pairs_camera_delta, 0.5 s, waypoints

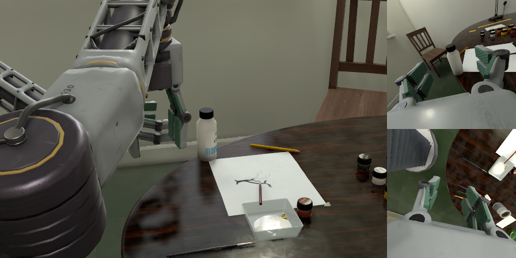R -59 12 879, 2 90 44, 93 -18 32, 60. L -69 -19 1343, 87 -6 49, 48 37 -80, 100. Camera 695, -2 -90 -44

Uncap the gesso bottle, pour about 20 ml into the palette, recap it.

done
